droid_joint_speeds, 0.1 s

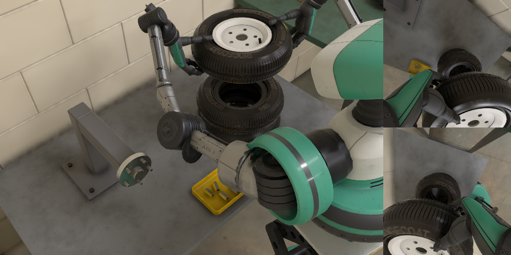R joints 58 28 -13 87 72 -115 132, 559 -172 407, 15 93 -35, -6 -34 -94, 91, tips 15 -7 125, 21 101 126, 4 98 126, -12 99 122, -27 95 107. L joints 77 19 -34 58 79 -108 113, 600 77 405, -15 -93 -33, -4 -33 94, 90, tips 14 6 125, 21 -99 126, 4 -98 126, -13 -97 122, -28 -94 107. Torso joints 268. Base. Camera -314 583 1208, 60 -30 -74, -48 -88 -4

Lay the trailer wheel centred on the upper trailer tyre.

[0.02, -0.02, -0.02, -0.02, -0.02, 0.00, 0.01, 0.20, 0.000, 0.000, 0.000, 0.000, 0.000, 0.000, 0.000, 0.000, 0.000, 0.000, 0.000, 0.000, 0.000, 0.000, 0.000, 0.00, 0.01, 0.00, -0.03, 0.00, 0.00, -0.03, 0.22, 0.000, 0.000, 0.000, 0.000, 0.000, 0.000, 0.000, 0.000, 0.000, 0.000, 0.000, 0.000, 0.000, 0.000, 0.000, 0.000, 0.028, -0.037, -0.06]
